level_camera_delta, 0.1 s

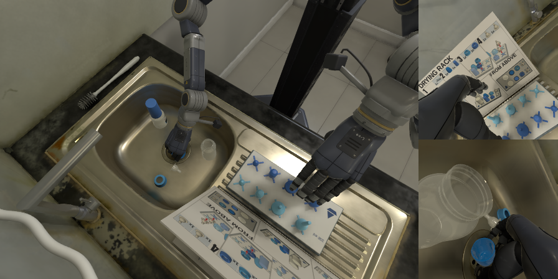R -145 819 321, -24 97 8, -33 0 -95, 34, tips 15 13 125, 15 80 126, 6 44 74, -10 40 66, -21 39 60. L 194 453 139, 0 100 0, 67 0 75, 96, tips 15 12 123, 21 -106 124, 4 -106 125, -13 -107 122, -28 -104 102. Base. Camera 835, -3 91 41, 100 4 0

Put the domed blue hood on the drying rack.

R500500500500500500494t500504500i500495500m500500500r500501500l500501500 L500500500 B500500500
